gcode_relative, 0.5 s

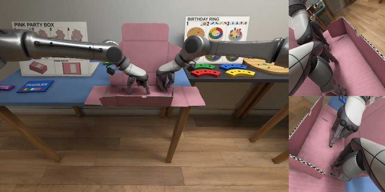R 628 -103 827, 0 -7 -100, 31 95 -7, 0, tips 17 42 134, 21 55 135, 6 56 134, -11 57 131. L 608 24 818, 0 0 -100, -7 100 0, 53, tips 11 -3 135, 16 -96 138, 7 -48 69, -11 -46 62. Base. Head 0 41. Camera 138 -1 1206, 75 0 -66, 0 -100 0

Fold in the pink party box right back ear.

T1 G91 G1 X0.2 Y2.3 Z-2.5 A-0.4 B-2.5 C-2.6 S0.0
T1 M100 (thumb) -1.0 0.0 0.0
T2 G91 G1 X0.0 Y0.0 Z0.0 A0.0 B0.0 C0.0 S51.0
